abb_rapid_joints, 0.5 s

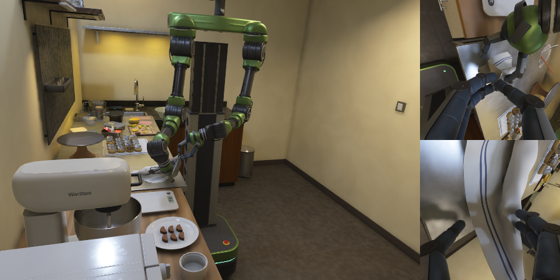R joints 24 14 68 17 -102 152, 378 -339 955, -77 23 -59, -64 -33 70, 87, tips 0 -53 146, 12 52 147, -12 52 147. L joints -41 14 78 69 -64 101, 397 -267 1040, -12 -52 -85, -19 -82 53, 0, tips 0 15 144, 12 3 145, -12 3 145. Torso joints 830. Camera 1767 -591 1606, -90 30 -31, 30 95 7
T_ROB_R: MoveAbsJ [24.5,14.4,68.3,16.6,-101.9,152.3], vmax, fine, tool0;
T_ROB_R: g_MoveTo 87.4;
T_ROB_R: Set_thumb [0.0,-52.9,145.6];
T_ROB_R: Set_index [11.5,51.6,146.6];
T_ROB_R: Set_middle [-11.5,51.6,146.6];
T_ROB_L: MoveAbsJ [-41.4,14.3,77.6,69.1,-63.7,101.4], vmax, fine, tool0;
T_ROB_L: g_MoveTo 0.0;
T_ROB_L: Set_thumb [0.0,15.4,143.6];
T_ROB_L: Set_index [11.5,3.1,144.9];
T_ROB_L: Set_middle [-11.5,2.5,145.5];
Set_torso [830.3];

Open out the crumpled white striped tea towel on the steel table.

T_ROB_R: MoveAbsJ [28.9,11.8,71.0,15.2,-103.5,148.2], vmax, fine, tool0;
T_ROB_R: g_MoveTo 88.0;
T_ROB_R: Set_thumb [0.0,-53.0,145.5];
T_ROB_R: Set_index [11.5,52.0,146.6];
T_ROB_R: Set_middle [-11.5,52.0,146.6];
T_ROB_L: MoveAbsJ [-41.4,14.4,77.4,69.1,-63.7,101.3], vmax, fine, tool0;
T_ROB_L: Set_thumb [0.0,0.4,137.1];
T_ROB_L: Set_index [11.5,13.9,138.4];
T_ROB_L: Set_middle [-11.5,14.8,138.7];
